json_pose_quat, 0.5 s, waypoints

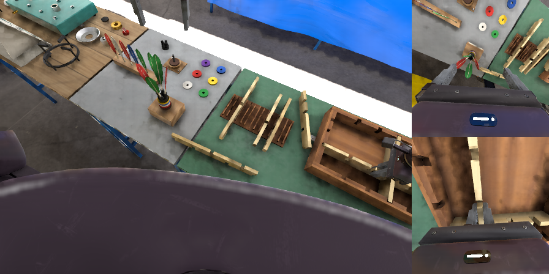R 366 -559 39, 0 0 -100, 93 -37 0, 12. L 564 196 365, 0 0 -100, 0 -100 0, 110. Base. Camera 116 7 656, 42 7 -91, 17 -99 0
{"right": {"position": [0.366, -0.559, 0.039], "rotation": [0.000, 0.827, 0.562, 0.002], "gripper": 0.012}, "left": {"position": [0.564, 0.196, 0.365], "rotation": [0.001, -1.000, 0.000, 0.001], "gripper": 0.110}, "base": [0.000, 0.000, 0.000]}

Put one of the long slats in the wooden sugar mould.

{"right": {"position": [0.366, -0.559, 0.031], "gripper": 0.000}}
